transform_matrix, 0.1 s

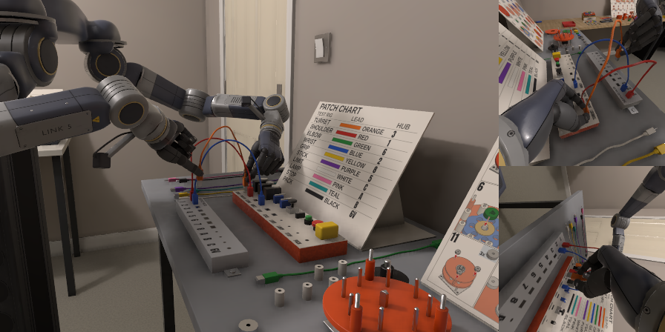R 374 -125 131, 70 25 -67, -35 94 0, 3, tips 15 34 124, 16 58 125, 7 45 63, -10 43 56, -22 42 51. L 485 46 72, -54 -20 -82, -35 94 0, 2, tips 15 -34 124, 16 -58 125, 7 -45 63, -10 -43 56, -22 -42 51. Base. Camera 478 -902 316, 1 97 -22, 100 -1 0
right matrix: -0.631 -0.345 0.695 0.374 -0.233 0.938 0.255 -0.125 -0.740 -0.001 -0.672 0.131; gripper: 0.003; thumb: 0.015 0.034 0.124; index: 0.016 0.058 0.125; middle: 0.007 0.045 0.063; ring: -0.010 0.043 0.056; little: -0.022 0.042 0.051
left matrix: -0.769 -0.346 -0.537 0.485 -0.282 0.938 -0.200 0.046 0.573 -0.002 -0.820 0.072; gripper: 0.002; thumb: 0.015 -0.034 0.124; index: 0.016 -0.058 0.125; middle: 0.007 -0.045 0.063; ring: -0.010 -0.043 0.056; little: -0.022 -0.042 0.051
base: 0.000 0.000 0.000

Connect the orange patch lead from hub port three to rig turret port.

right gripper: 0.000; thumb: 0.016 0.047 0.120; index: 0.018 0.044 0.121; middle: 0.006 0.045 0.063; little: -0.021 0.042 0.051
left matrix: -0.769 -0.346 -0.537 0.485 -0.282 0.938 -0.199 0.044 0.573 -0.002 -0.820 0.070; gripper: 0.000; thumb: 0.017 -0.048 0.119; index: 0.018 -0.045 0.121; ring: -0.011 -0.042 0.056; little: -0.021 -0.041 0.051
